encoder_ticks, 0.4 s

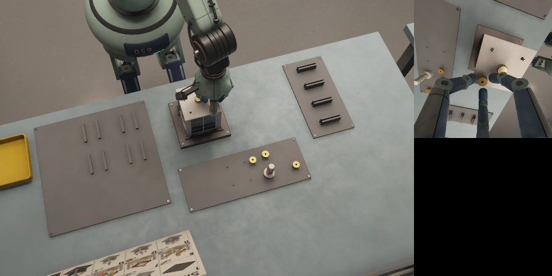R joints -15 14 112 -3 46 -149, 410 112 140, 0 0 -100, -97 25 0, 25, tips 0 -21 146, 18 10 146, -18 11 146. Torso joints 280. Base. Camera 934 -64 1136, -39 12 -91, 29 96 0
1876,2210,3327,2018,2571,355,25,0,-21,146,18,10,146,-18,11,146,280,0,0,2048

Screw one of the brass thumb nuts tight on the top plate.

1876,2218,3331,2017,2562,117,25,0,-21,146,18,10,146,-18,11,146,280,0,0,2048
